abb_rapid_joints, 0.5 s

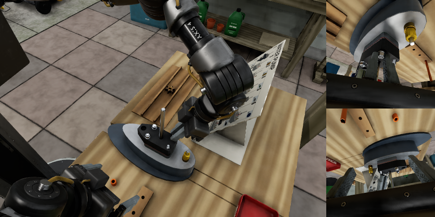R joints 61 22 -59 117 -82 -24 96, 466 -7 992, 17 56 -81, -96 29 0, 110. L joints 96 10 -131 57 -71 52 -26, 552 200 946, -45 -16 -88, 34 -94 0, 12. Torso joints 797. Base. Camera 602 -128 1468, -18 61 -77, 94 34 5
T_ROB_R: MoveAbsJ [60.7,21.7,-58.9,116.8,-81.6,-23.8,95.6], vmax, fine, tool0;
T_ROB_R: g_MoveTo 109.6;
T_ROB_L: MoveAbsJ [95.5,10.5,-130.9,57.5,-70.8,51.6,-26.0], vmax, fine, tool0;
T_ROB_L: g_MoveTo 12.1;
Set_torso [796.7];
Set_base [0.0,0.0,0.0];

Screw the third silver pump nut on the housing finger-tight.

T_ROB_L: MoveAbsJ [97.8,0.5,-145.6,55.5,-67.4,58.4,-44.8], vmax, fine, tool0;
T_ROB_L: g_MoveTo 0.1;
